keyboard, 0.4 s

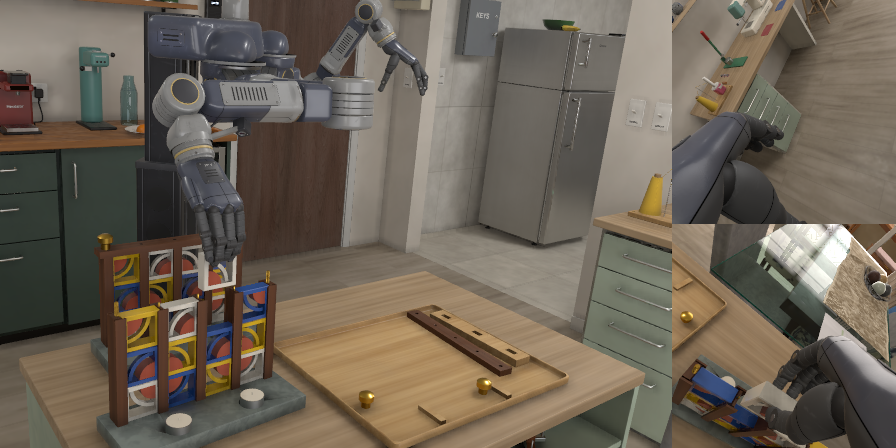R -154 341 967, -3 100 4, 65 5 -76, 15, tips 17 34 125, 23 65 124, 4 64 122, -12 78 122, -26 87 109. L 200 160 1934, 0 100 0, -100 0 9, 96, tips 15 12 123, 21 -106 124, 4 -106 125, -13 -107 122, -28 -104 102. Base. Camera 604, 2 28 96, 100 -7 0

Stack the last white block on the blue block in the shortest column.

R> a1 f10 s1 q1 j1 x15
